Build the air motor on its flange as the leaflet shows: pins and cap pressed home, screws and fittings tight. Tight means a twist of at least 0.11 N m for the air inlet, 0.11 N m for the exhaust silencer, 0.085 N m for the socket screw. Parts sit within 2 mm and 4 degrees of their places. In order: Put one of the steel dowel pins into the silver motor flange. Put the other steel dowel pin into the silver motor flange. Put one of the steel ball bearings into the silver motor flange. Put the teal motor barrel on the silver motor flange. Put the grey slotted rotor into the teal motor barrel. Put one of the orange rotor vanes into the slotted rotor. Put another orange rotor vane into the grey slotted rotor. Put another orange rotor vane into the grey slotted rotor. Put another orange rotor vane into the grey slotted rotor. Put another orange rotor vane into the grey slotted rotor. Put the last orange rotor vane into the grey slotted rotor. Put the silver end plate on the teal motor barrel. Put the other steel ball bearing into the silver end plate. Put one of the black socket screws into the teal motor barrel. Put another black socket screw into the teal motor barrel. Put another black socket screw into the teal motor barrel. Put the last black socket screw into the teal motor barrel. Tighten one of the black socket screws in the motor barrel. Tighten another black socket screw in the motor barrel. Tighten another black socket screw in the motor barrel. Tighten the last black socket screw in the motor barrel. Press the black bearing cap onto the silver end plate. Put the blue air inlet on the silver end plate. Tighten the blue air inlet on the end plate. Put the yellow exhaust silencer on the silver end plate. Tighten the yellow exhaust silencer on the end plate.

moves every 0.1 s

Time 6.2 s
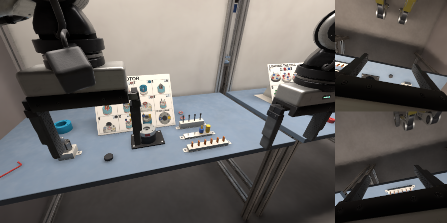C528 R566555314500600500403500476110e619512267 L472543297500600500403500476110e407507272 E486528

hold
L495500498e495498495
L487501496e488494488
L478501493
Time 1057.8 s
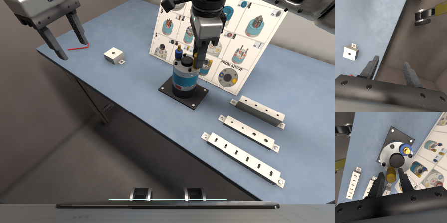C557 R522572339501600500493500600035e584529304 L441559335500600500457500410059e391515284 E500557

R500500500
hold
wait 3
R500500500499500500495
hold
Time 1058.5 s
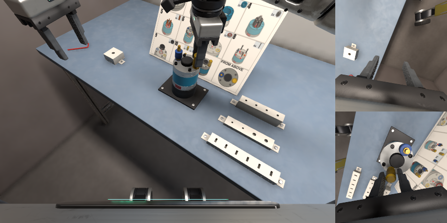C557 R522572339501600499493501600030e583529304 L441559335500600500457500410059e391515284 E500557

R500500500500500500495
hold
R500500500500500500495
hold
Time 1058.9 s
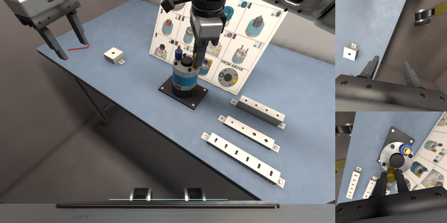C557 R522572339501600499493501600022e583529304 L441559335500600500457500410059e391515284 E500557

R500500500500500500495
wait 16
R500500500500506500500
R500500500500522500500
R500500500500534500500
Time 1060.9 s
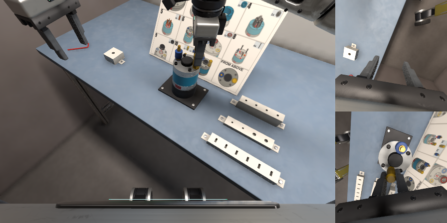C557 R522572339501600499515501599022e583529304 L441559335500600500457500410059e391515284 E500557

R500500500500539500500
R500500500500539500500
R500500500500539500500
R500500500500539500500
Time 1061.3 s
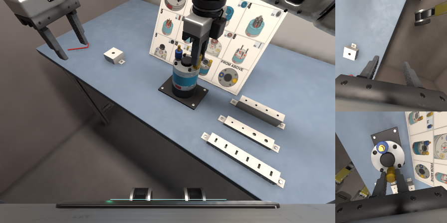C557 R522572339500600499568501574022e584530304 L441559335500600500457500410059e391515284 E500557

R500500500500540500500
R500500500500540500500
R500500500500539500500
R500500500500539500500
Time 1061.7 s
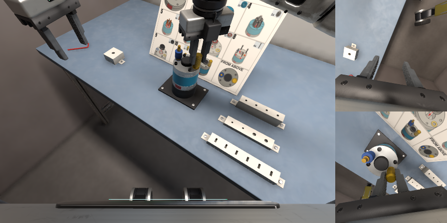C557 R522572339499600499597501522022e584530304 L441559335500600500456500410059e391515284 E500557

R500500500500539500500
R500500500500539500500
R500500500500539500500
R500500500500540500500
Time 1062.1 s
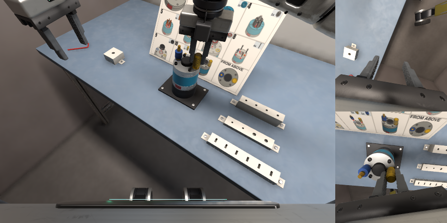C557 R522572339499600499593501464022e584531304 L441559335500600500457500410059e391515284 E500557

R500500500500540500500
R500500500500539500500
R500500500500539500500
R500500500500539500500
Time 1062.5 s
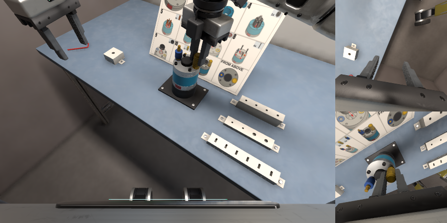C557 R522572339499600500556501417022e584531304 L441559335500600500457500410059e391515284 E500557

R500500500500539500500
R500500500500539500500
R500500500500533500500
R500500500500518500500
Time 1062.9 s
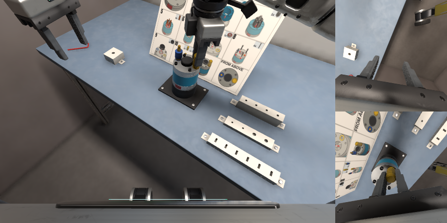C557 R522572339499600501509501400022e584532304 L441559335500600500457500410059e391515284 E500557

hold
hold
R500500500500500500514
R500500500500500500513
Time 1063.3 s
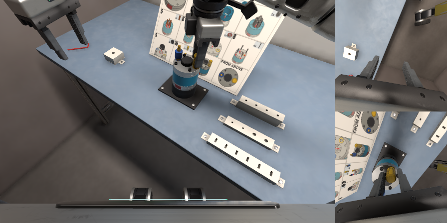C557 R522572339499600501507501400036e584532304 L441559335500600500456500410059e391515284 E500557

hold
hold
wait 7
R500500500500495500500
R500500500500483500500
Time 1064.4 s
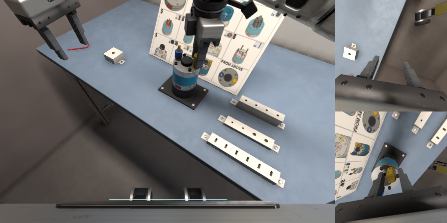C557 R522572339499600501513501401035e584532304 L441559335500600500457500410059e391515284 E500557

R500500500500474500500
R500500500500470500500
R500500500500469500500
R500500500500470500500
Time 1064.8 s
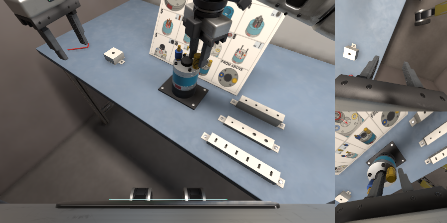C557 R522572339499600500556501417035e584531304 L441559335500600500456500410059e391515284 E500557

R500500500500470500500
R500500500500469500500
R500500500500469500500
R500500500500470500500
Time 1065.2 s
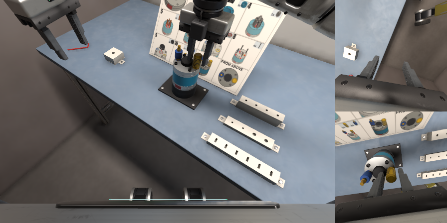C557 R522572339499600499587501451035e584531304 L441559335500600500456500410059e391515284 E500557

R500500500500470500500
R500500499500470500500
R500500499500470500500
R500500500500469500500
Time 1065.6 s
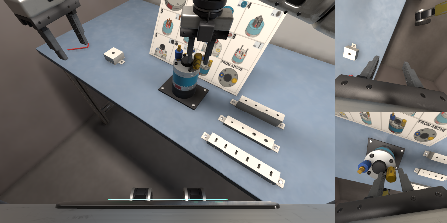C557 R522572339499600499600501495035e584531304 L441559335500600500457500410059e391515284 E500557

R500500501500469500500
R500500500500470500500
R500500500500470500500
R500500500500470500500
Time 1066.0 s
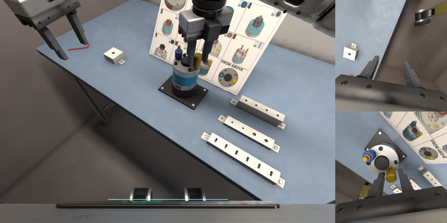C557 R522572339500600498592501540035e583530304 L441559335500600500456500410059e391515284 E500557

R500500500500470500500
R500500500500469500500
R500500500500469500500
R501500500500470500500
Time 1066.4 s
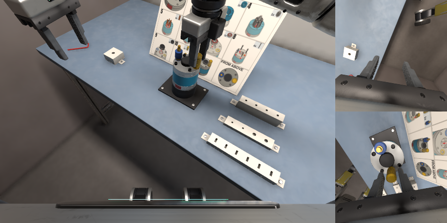C557 R522572339501600499564501577035e583530304 L441559335500600500457500410059e391515284 E500557

R501500500500470500500
R501500500500470500500
R500500501500470500500
R500500501500469500500
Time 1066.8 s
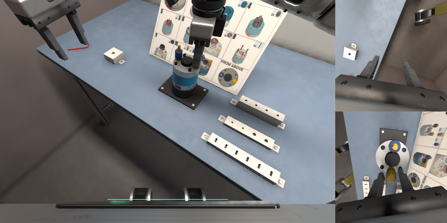C557 R522572339501600499523501597035e583529304 L441559335500600500456500410059e391515284 E500557

R500500500500469500500
R500500500500475500500
R500500500500487500500
hold
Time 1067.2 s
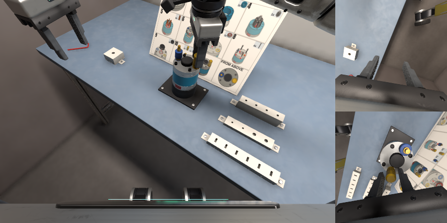C557 R522572339502600500493500600035e583529304 L441559335500600500456500410059e391515284 E500557

hold
hold
R499500500
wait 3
R500500500500500500495
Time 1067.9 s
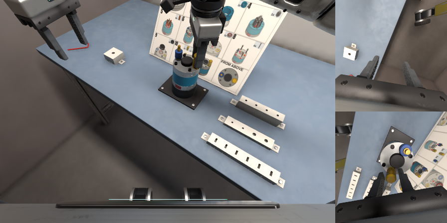C557 R522572339502600500494501600035e583529304 L441559335500600500457500410059e391515284 E500557

hold
hold
R500500500500500500495
hold
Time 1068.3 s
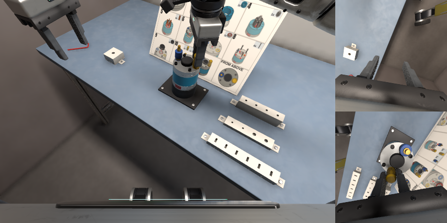C557 R522572339502600500494501600025e583529304 L441559335500600500457500410059e391515284 E500557

R500500500500500500495
hold
R500500500500500500495
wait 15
R500500500500506500500
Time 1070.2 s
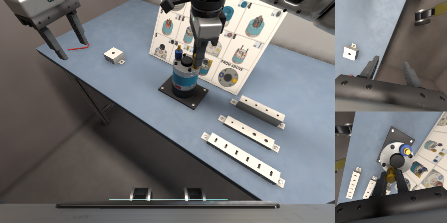C557 R522572339502600500494500600022e583529304 L441559335500600500457500410059e391515284 E500557

R500500500500521500500
R500500500500534501500
R500500500500539501500
R500500500500539500500
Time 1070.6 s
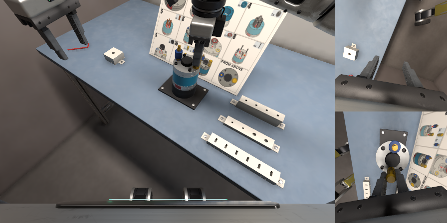C557 R522572339500600499536501593022e584530304 L441559335500600500456500410059e391515284 E500557

R501500500499539500500
R500500500499536500500
R500500500500493500500
hold
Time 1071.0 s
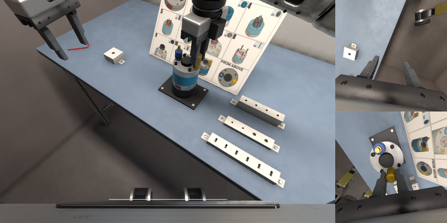C557 R522572339500600499563501578022e583530304 L441559335500600500456500410059e391515284 E500557

hold
hold
hold
R500500500500500500515
R500500500500500500513
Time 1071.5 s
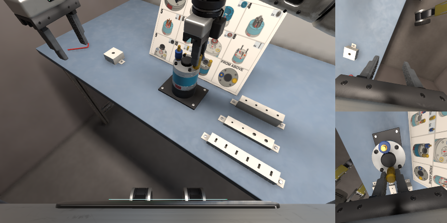C557 R522572339501600499557501582033e583530304 L441559335500600500457500410059e391515284 E500557

hold
hold
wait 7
R500500500500493500500
R500500500500481500500
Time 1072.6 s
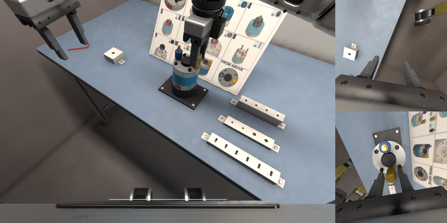C557 R522572339501600499553501585035e583530304 L441559335500600500457500410059e391515284 E500557

R500500500500472500500
R500500500500470500500
R500500500500470500500
R500500500500469500500
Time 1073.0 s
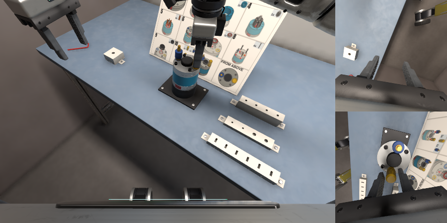C557 R522572339501600499512501599035e583529304 L441559335500600500456500410059e391515284 E500557

R501500500500469500500
R501500500500470500500
R500500500500470500500
R500500500500476500500
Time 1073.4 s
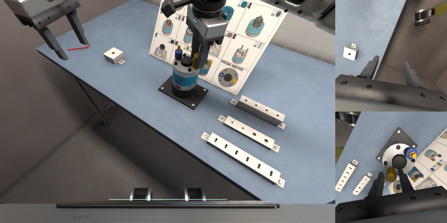C557 R522572339501600500466501594035e584529304 L441559335500600500457500410059e391515284 E500557

hold
R500500500500498500500
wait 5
R500500500500500500495
hold
hold
hold
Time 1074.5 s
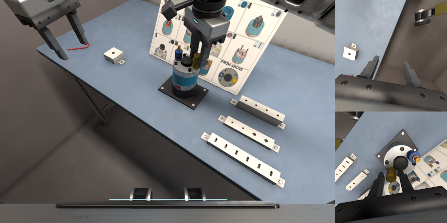C557 R522572339501600500457501590035e584529304 L441559335500600500457500410059e391515284 E500557

hold
R500500500500500500495
hold
R500500500500500500495
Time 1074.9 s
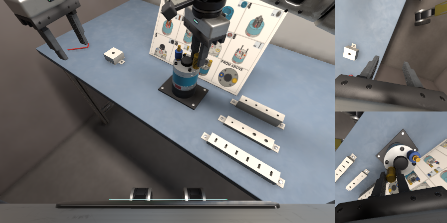C557 R522572339501600500457501590025e584529304 L441559335500600500456500410059e391515284 E500557

hold
R500500500500500500495
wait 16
R500500500500502500500
R500500500500507500500
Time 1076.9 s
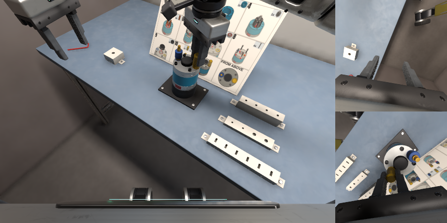C557 R522572339501600500459500591022e584529304 L441559335500600500456500410059e391515284 E500557

R500500500500510500500
R500500500500509500500
R500500500500507500500
R500500500500505500500
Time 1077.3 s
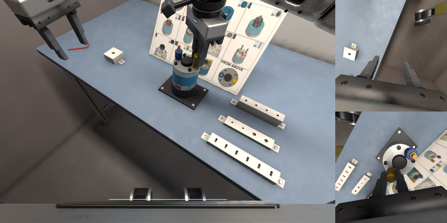C557 R522572339501600500470500595022e584529304 L441559335500600500456500410059e391515284 E500557

R500500500500504500500
R500500500500504500500
R500500500500504500500
R500500500500504500500
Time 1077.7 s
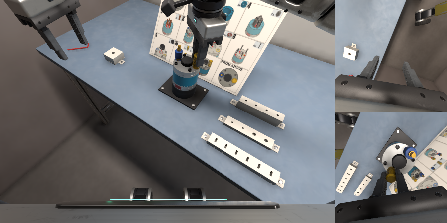C557 R522572339501600500475500597022e584529304 L441559335500600500456500410059e391515284 E500557

R500500500500504500500
R500500500500504500500
R500500500499505500500
R500500500499508500500
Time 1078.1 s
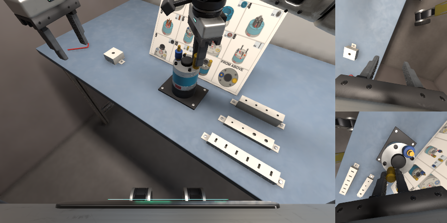C557 R522572339501600499482501598022e584529304 L441559335500600500456500410059e391515284 E500557

R500500500500511500500
R500500500500510500500
R500500500500507500500
R500500500500498500500
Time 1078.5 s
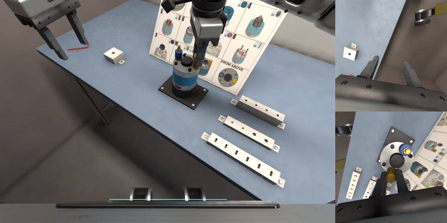C557 R522572339501600500493500600022e584529304 L441559335500600500456500410059e391515284 E500557

hold
hold
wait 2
R500500500500499500515
R500500500500499500513
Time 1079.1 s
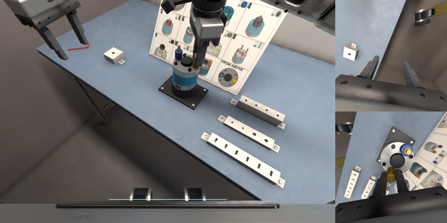C557 R522572339501600500490500599030e584529304 L441559335500600500456500410059e391515284 E500557

hold
hold
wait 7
R500497500
R500493500500500500504
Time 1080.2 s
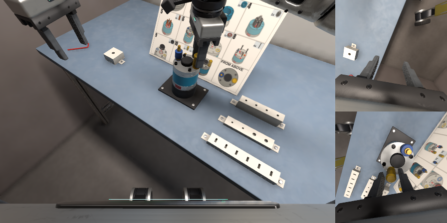C557 R522571339501600500489501599035e584529304 L441559335500600500457500410059e391515284 E500557

R500486500
R500480499e500484500 Le500500500
R502476493500502501500e506475497
R505475486500504501506
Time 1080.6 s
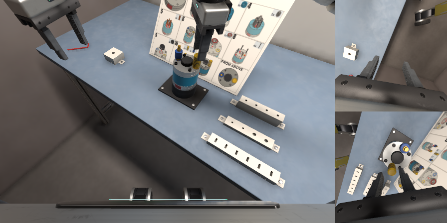C557 R523563338500600500490500600039e585522304 L441559335500600500457500410059e391515284 E500557

R511484475500505500500
R517494466500507500506e526496487
R520499462500508500500
R520500461500509500505
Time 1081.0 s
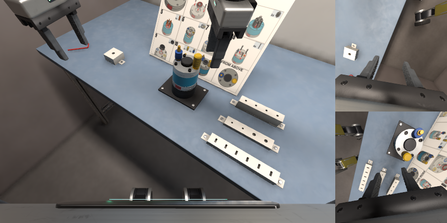C557 R529559325500600501500499600051e595520298 L441560335500600500456500410059e391515284 E500557

R518499460499509500500
R518498459499508500506
R518498460499508500500
R517498461499509500504
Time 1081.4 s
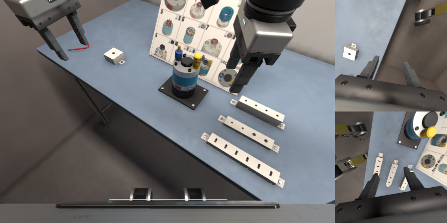C557 R537559307500600500513500599062e606520290 L441560335500600500456500410059e391515284 E500557

R516496464499508500500
R515496467499507500503
R513497472500506499500
R511498477500505499500e512495485
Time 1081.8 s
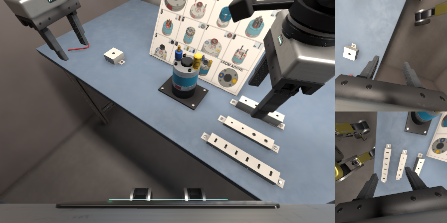C557 R544557293500600501524499597069e613519283 L441560335500600500456500410059e391515284 E500557

R507499484499503500500
R504499490499502500500
hold
R500500499500500500504
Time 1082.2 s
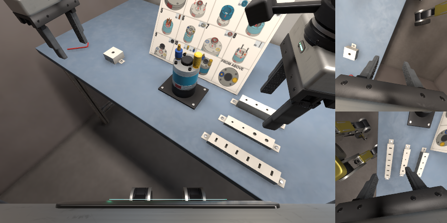C557 R546556288500600500527500596069e616517279 L441559335500600500457500410059e391515284 E500557

hold
R500500500500500500497
hold
hold
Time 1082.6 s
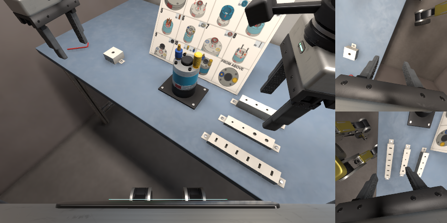C557 R546556288500600500527500596070e616517279 L441559335500600500457500410059e391515284 E500557

hold
hold
hold
hold
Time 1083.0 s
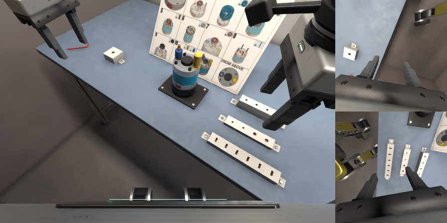C557 R546556288500600500527500596070e616517279 L441559335500600500456500410059e391515284 E500557

hold
hold
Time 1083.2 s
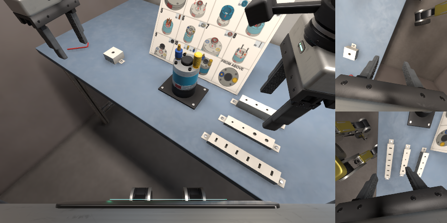C557 R546556288500600500527500596070e616517279 L441559335500600500456500410059e391515284 E500557

hold
hold
hold
hold
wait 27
done
